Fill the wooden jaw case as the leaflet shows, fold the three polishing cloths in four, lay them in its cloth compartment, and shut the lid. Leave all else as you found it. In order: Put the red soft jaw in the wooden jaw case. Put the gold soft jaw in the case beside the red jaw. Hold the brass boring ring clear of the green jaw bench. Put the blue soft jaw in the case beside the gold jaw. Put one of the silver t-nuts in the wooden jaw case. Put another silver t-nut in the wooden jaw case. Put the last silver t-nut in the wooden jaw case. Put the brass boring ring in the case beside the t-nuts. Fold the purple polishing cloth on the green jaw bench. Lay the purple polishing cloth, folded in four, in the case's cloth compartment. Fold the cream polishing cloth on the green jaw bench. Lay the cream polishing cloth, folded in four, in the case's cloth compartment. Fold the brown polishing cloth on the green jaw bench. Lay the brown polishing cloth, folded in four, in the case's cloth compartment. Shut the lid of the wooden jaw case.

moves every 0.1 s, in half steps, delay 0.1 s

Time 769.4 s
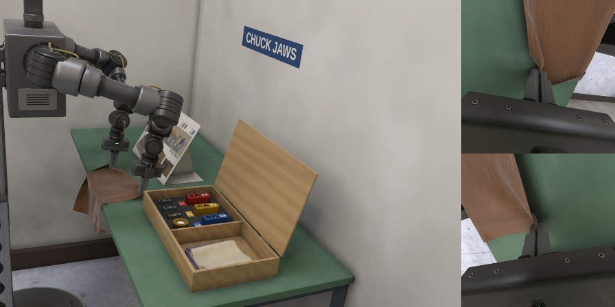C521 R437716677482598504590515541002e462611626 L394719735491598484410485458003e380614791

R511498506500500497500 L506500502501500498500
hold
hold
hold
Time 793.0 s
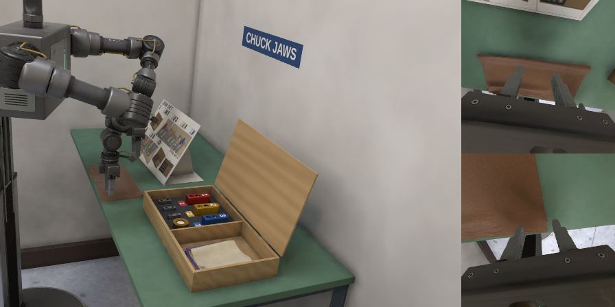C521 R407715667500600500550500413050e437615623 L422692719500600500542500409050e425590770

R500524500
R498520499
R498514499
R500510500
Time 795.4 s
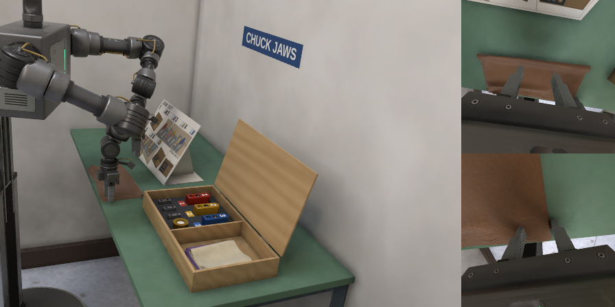C521 R407722668500600501550500413046e434624621 L422692718500600500542500409050e425590770

R496506505
R496506505498500499497
R496506505
R496506505498500499497
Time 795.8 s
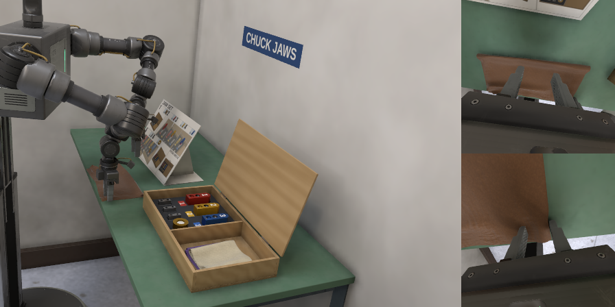C521 R406722669500600500550500413040e434624623 L422692718500600500542500409050e425590770

R496506507
R497506503500500500497
hold
R500506500498500499497
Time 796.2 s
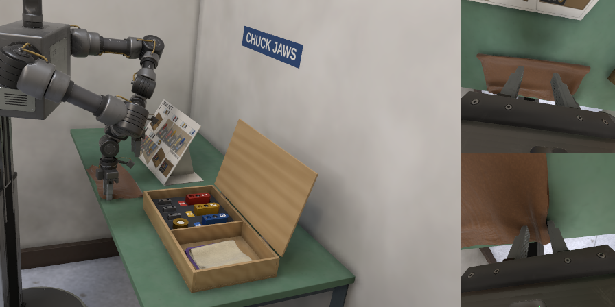C521 R406722670500600501550500413033e433624624 L422692718500600500542500409050e425590770

R500506500498500499500
R501506498498500499497
hold
R501508498498500499497
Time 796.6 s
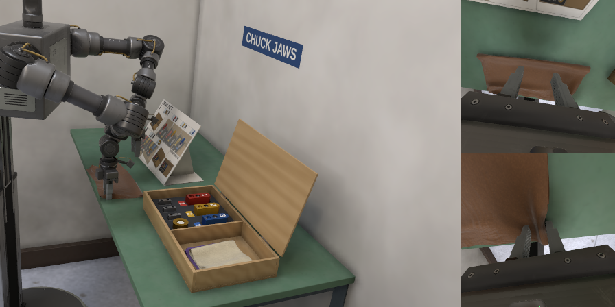C521 R405722670500600500550500413028e433624624 L422692718500600500542500409050e425590770

R500510500
R500510500498500499497
R499510502
R500512500498500499497
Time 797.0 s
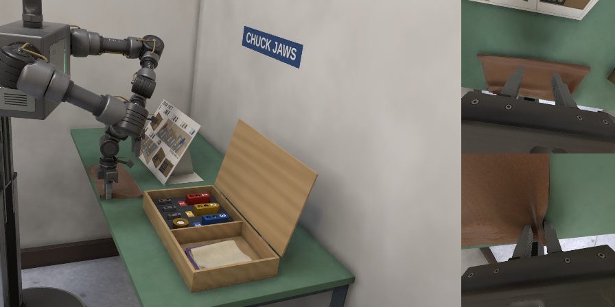C521 R405722671500600500550500414022e433624624 L422692718500600500542500409050e425590770

R499512502
R499510502498500499497
hold
R499512502498500499497
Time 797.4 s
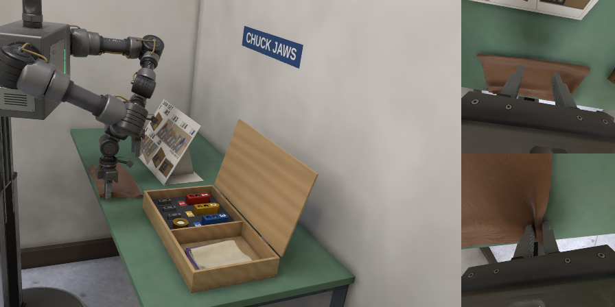C521 R405722671500600500550500414016e433624625 L422692718500600500542500409050e425590770

R498512501
R498512501498500499497
R497512503
R497512503498500499497
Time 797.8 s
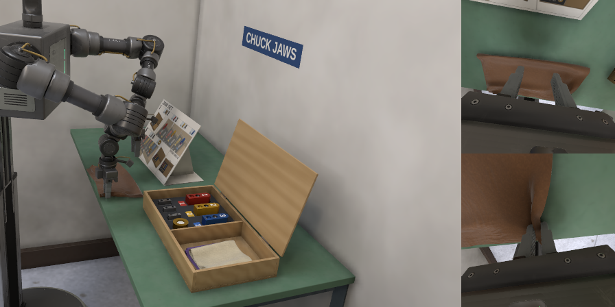C521 R405722672500600500550500414011e433624626 L422692718500600500542500409050e425590770

R497512503
hold
hold
R498512501500500500495
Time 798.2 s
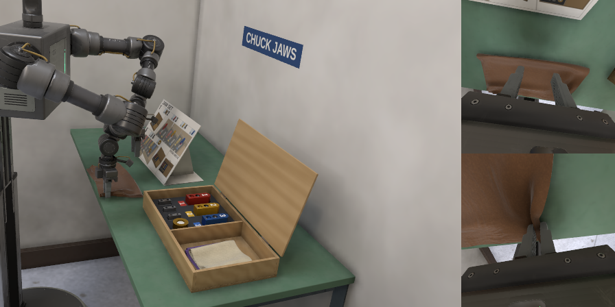C521 R404722672500600500551500414009e432624627 L422692718500600500542500409050e425590770

R498512501500500500495
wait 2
R500510500502502499500
R500508500505502497500
R500508500510504495500
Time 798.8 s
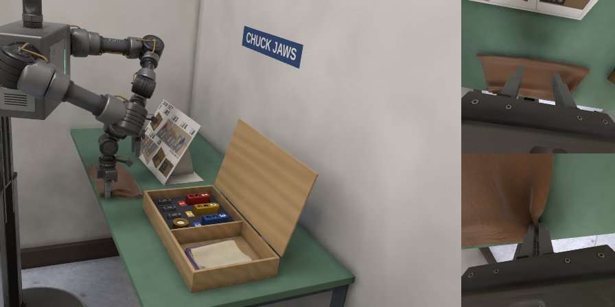C521 R404722673501600500550500414005e432624626 L422692718500600500542500409050e425590770

R500506500512504493490
R502504501515504492500 L503502497
R502502501517504491500 L505506491
R502500501518506489500 L508510481
